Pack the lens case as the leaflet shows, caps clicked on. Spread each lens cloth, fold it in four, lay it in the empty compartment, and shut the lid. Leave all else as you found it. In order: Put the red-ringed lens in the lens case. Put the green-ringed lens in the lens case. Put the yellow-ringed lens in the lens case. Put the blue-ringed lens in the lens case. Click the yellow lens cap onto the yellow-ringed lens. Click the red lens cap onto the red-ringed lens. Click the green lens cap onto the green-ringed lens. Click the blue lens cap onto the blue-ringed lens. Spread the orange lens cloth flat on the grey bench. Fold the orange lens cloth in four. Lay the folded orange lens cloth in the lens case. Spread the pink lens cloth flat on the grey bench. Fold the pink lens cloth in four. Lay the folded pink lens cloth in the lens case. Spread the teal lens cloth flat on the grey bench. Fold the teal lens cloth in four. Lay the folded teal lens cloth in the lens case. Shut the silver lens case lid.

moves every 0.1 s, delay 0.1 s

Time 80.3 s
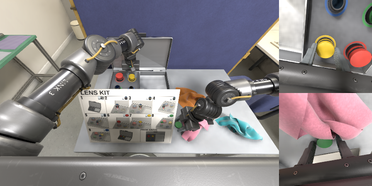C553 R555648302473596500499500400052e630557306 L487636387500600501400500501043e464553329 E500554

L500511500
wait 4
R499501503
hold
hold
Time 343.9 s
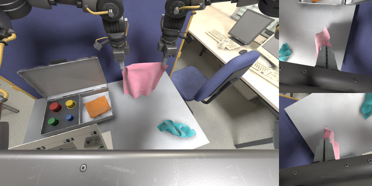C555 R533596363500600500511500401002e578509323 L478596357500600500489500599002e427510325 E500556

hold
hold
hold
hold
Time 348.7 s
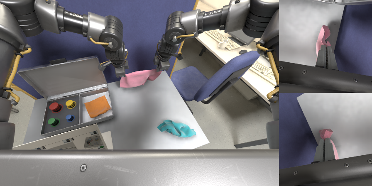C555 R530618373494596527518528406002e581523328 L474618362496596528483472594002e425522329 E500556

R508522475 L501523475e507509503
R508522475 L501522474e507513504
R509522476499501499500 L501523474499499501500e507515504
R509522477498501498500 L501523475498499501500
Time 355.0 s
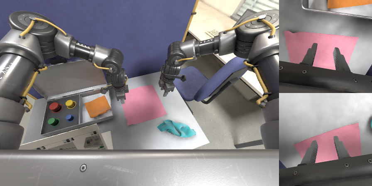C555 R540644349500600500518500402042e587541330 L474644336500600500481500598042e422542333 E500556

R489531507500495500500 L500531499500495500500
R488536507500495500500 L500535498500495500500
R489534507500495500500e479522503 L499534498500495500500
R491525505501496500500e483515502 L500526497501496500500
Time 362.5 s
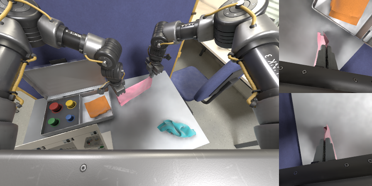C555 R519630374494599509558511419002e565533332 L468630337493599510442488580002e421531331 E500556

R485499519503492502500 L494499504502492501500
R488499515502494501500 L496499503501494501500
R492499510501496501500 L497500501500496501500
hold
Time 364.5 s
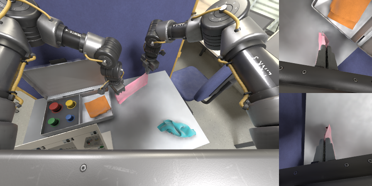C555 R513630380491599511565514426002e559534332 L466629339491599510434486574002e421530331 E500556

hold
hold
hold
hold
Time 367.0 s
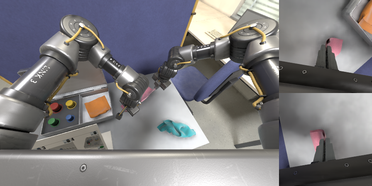C555 R530649362484597518564524427002e587546330 L483650320483597518436475573002e453544332 E500556

R510514488502500502500 L509514489502500502500
R510514488 L510514489502500502500
R511514488502500502500 L510514489502500501500
R510515489 L510515488502500501500e516522494
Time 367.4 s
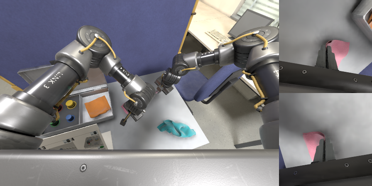C555 R534656357481596521564528428002e595551328 L487656315481596521436471572002e464552329 E500556

R510515489501500501500 L509514488
R510515488501500501500 L510515488501500501500
R510513489 L509514490501500501500
R508511491501500501500e514515493 L508512491501500501500
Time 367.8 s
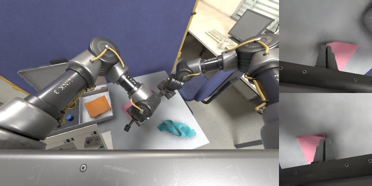C555 R538660353480595522563530428002e599554326 L491661311480595523437470571002e468557327 E500556

R505507494e511514494 L505507494
Re507509496 L502503497
R500501499 L500501499
hold
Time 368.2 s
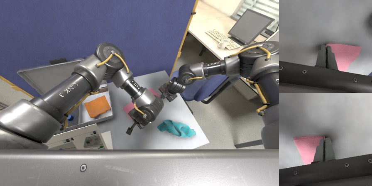C555 R539663351480595523563531429002e602559324 L492663309479595523437469571002e472561325 E500556

hold
hold
hold
R501501499497500497500 L501502499497500497500
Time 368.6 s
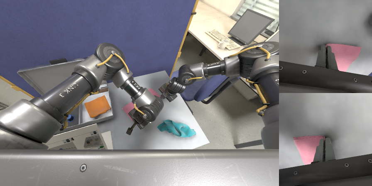C555 R540663351480595523563531429002e603559324 L492663309479595523437469571002e472561325 E500556

R502503498493500493514 L502503498493500494514
R503503497491500492507 L503503497491500492507
R503503496492500492519 L504502495491500492515
R505502494492500493500 L505502493492500492500
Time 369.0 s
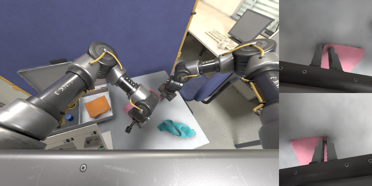C555 R541664350487598515565520426013e598558326 L494664308486598515435480573016e466561327 E500556

R507501492492500493522 L507501492493500493519e476509505
R508500491493500494500 L507501492493500494500
R507500492494500494500 L508501492494500494500
R506500493495500495500 L506501493495500495500
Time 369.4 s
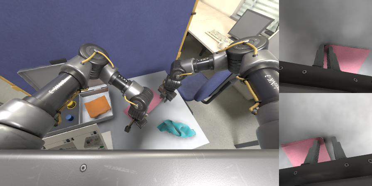C555 R544665347496600504566505425032e592557329 L496665305496600504434494575009e455565330 E500556

R505500494496500496500 L506500494496500496500
R504500495 L504500495
R504500496499500499500 L503500496
R503500497 L502500497499500500500
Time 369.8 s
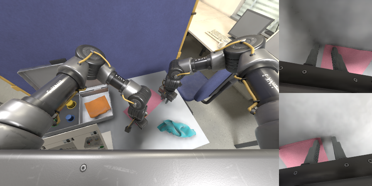C555 R545665344500600500566500425032e590557329 L498665303500600501434499575032e454566330 E500556

hold
hold
L500500500
hold
hold
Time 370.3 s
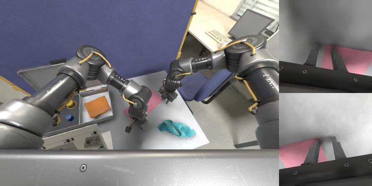C555 R546665344500600500566500425032e591557329 L498665302500600500434500575032e454566330 E500556

R500492500 L500492500
R500485500500501500504 L500484501500500500504
R499479501500504501500 L501479505501504499500
R498480500500508501500 L501479510500508498503
R497484501500513502500 L501482517500513497500
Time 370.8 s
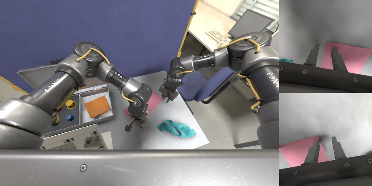C555 R545659344499600500564500423036e593552329 L499659304500600501436500577036e452560331 E500556

R497489502500516503500 L501486522500515497500
R497493502501518503500 L501490525500517497500e487485503
R497493502501519503500 L503491525500517496503e486485503
R497493502501519503504 L502491524500518496500
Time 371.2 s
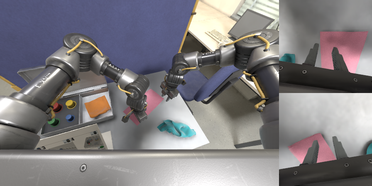C555 R544655345497600501548503413036e595552328 L499654311504600500451502587035e448556332 E500556

R497493502500518503503e506499498 L502491523500518496504
R497494502500518503500e506499498 L502491525501517496500
R497494502501518503500e505499498 L502492524501517496500
R497494502501518503500e508500497 L501491524500517496500
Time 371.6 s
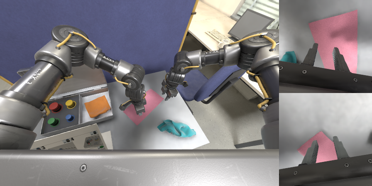C555 R543652346493600503525505403039e598551327 L500650320509600499473504596039e443550333 E500556

R497493502501518504503e507498497 L502490524500518496503
R497495501500518504500e508501497 L502492523500517497500
R497492502501519503504 L503490525501518496500
R498495501500518503500 L504494524500517496500
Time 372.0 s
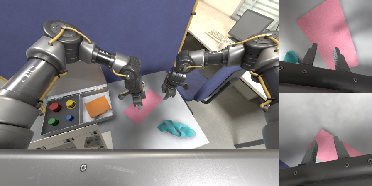C555 R542650347489599507500507400042e600551326 L501648330513599496496504600042e439547334 E500556

R498492503501518503500 L508492526501518496500
R498494502501517503500 L513495525500518496500
R498494501501517503500 L518495525500518496504
R498494502500517503500 L520496526500518496500
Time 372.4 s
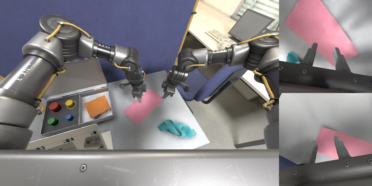C555 R541646347488599511473507404043e603551325 L505644340517598492523504597042e442544333 E500556

R499493502500517503500 L521496527501518496500
R499494502500517503500 L521497527501518496497
R498493501501517503500 L521496528501518496500
R498493501501517503500 L521497528501518496500
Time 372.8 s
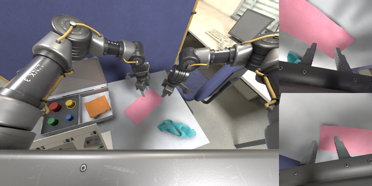C555 R541644348486598514454506411043e604551324 L512643349520597488544502590046e449544332 E500556

R498493501501517503500 L521497528501518496500
R499493502501517503500e501495500 L520497526501518496500
R499494502500516502500 L520497525500517497500
R499495501500512502500 L516498520500514497500
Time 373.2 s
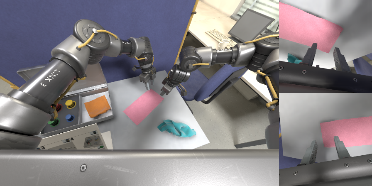C555 R540641349486597519432505426043e604550324 L521641361521596483567499574043e468548328 E500556

R499497500500508501500 L512497513501509498500
R500498500501504501500 L505498507501504499500
hold
hold
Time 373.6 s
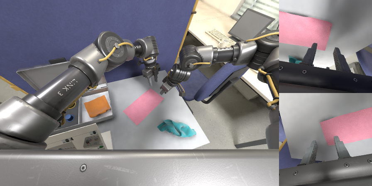C555 R540640349487597521425504434043e604549324 L525640366521596480575497566043e475552324 E500556

hold
hold
R500503500 L500502500
R500509500e499508500 L500508500e499508501
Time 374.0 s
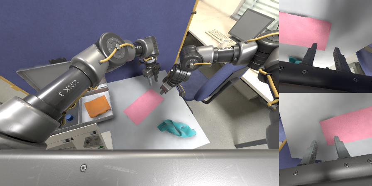C555 R540640349486597521425504434043e605549324 L525640366521596480575497566043e475552324 E500556

R500517500e499517500 L500517500e499517501
R500525500e499525500 L499525500e499525501
R500528501e499528500 L500529500e500528500
R500529500e499529500 L500530500e500529500
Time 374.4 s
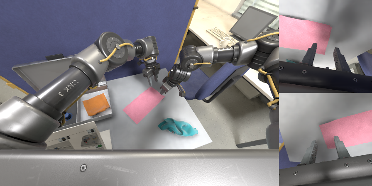C555 R540640349487597521425504434043e605548324 L525640366521596480575497567043e475550325 E500556

R500526499e500527500 L500526500e500527500
R499519499e500521500 L500519500e499521500
R500510500e500512500 L500510500e499510501
Le499503500
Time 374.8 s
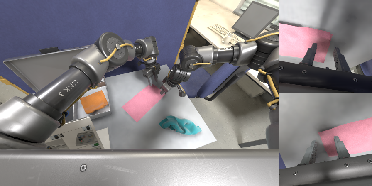C555 R540639349487597520425504434043e604549324 L525640366521596480575497567043e475551324 E500556

hold
hold
hold
hold
R499502500499500500500 L500501500499498500500
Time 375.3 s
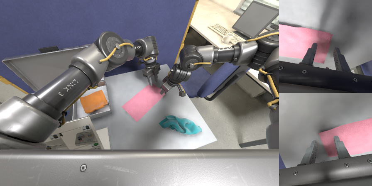C555 R540640349486597521425504434043e605549324 L525640366521596480575497567043e475551325 E500556

R499503500499500501504 L500502500499496500505
R499504500498500502500 L500504500498493500500
R500506501498500502500 L500506501497491501503
R500507501497500503500 L500507501496489501500
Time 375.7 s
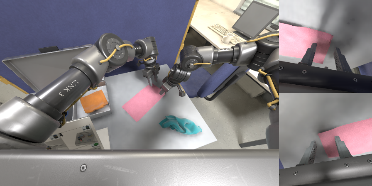C555 R540641349485597519425501434047e605550324 L525641366523595480570498571048e475552325 E500556

R500507501497500503500 L500507501496489501500
R500506502498500503500 L499506501496489500500
R500506501498500502500 L499506501496490501500
R499505501498500502503 L499505501497492501500
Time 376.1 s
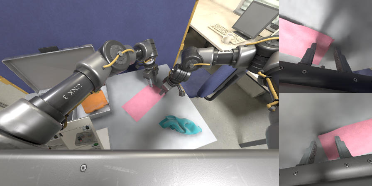C555 R540644350481597515425496434047e607553323 L525644367525594478557504582046e476558323 E500556

R499504501 L500504500498495500500
R500505500 L500505500499497500504
R500506500500500500496 L499506500
R500506500 L500506500500500500500
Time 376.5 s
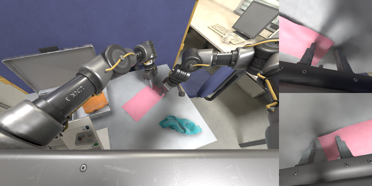C555 R540646350480597514426494434050e607554323 L525646367526594477553506584050e477560323 E500556

R500504500500500500491 L500504500500500500492e498501500
R499502499500500501500 L500503499
R498501498499500501494 L499503497499500500487
R497501498 L498502496498500501500
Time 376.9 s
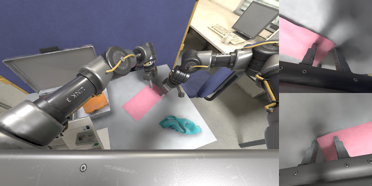C555 R540647350479597514425494434035e607556323 L525647367526594478553506585037e477561323 E500556

R497501497499500501492 L497502495498501501490
R496501496499500502500 L497503495498501501490
R496501496498500502495 L497502495498500501497
R496501497498500501496 L497502495
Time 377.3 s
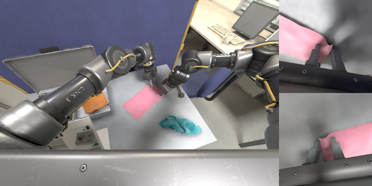C555 R539647349478597513425492434023e607556323 L524647366525594476553508584027e477561323 E500556

R496501497499500501493 L497502495499500501490
R495501496 L497502495
R495501496499500501490 L498502496500500500496
R497500498 L498502496
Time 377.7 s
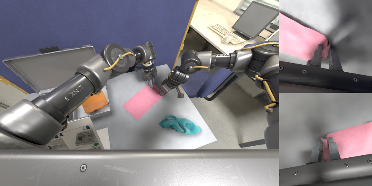C555 R537647348477597512426491434011e607557323 L523647365524594475553509584014e476560324 E500556

R497500499500500500497 L497502496500500500495
R497500498 L497502496
R497500498500500500495 L497502497500500500495
R498499498 L497501497
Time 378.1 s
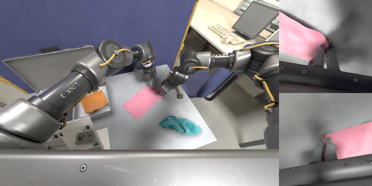C555 R536647347477597512425491434005e606557323 L522647363524594475553508584004e473557325 E500556

R498498498 L498500497
R498497499 L498499498
R499497500 L499499499
R500498500
